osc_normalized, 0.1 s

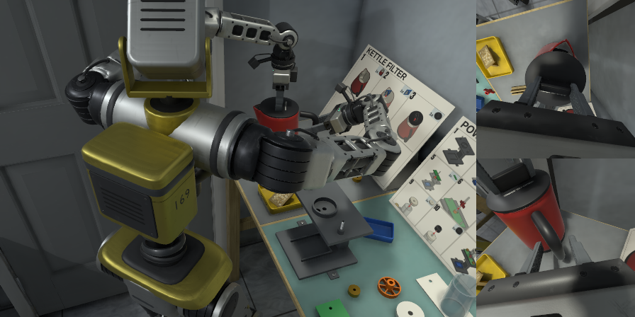R 581 -112 104, 2 81 -58, 100 -2 0, 51. L 538 -9 184, 0 0 -100, 93 38 0, 55. Base. Camera -470 -418 841, 68 37 -63, 48 -88 0

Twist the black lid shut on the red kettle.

[-0.002, 0.003, 0.000, -0.012, 0.008, 0.001, 0.81, 0.000, 0.000, 0.000, 0.000, 0.000, 0.000, 0.19, 0.000, 0.000, 0.000]
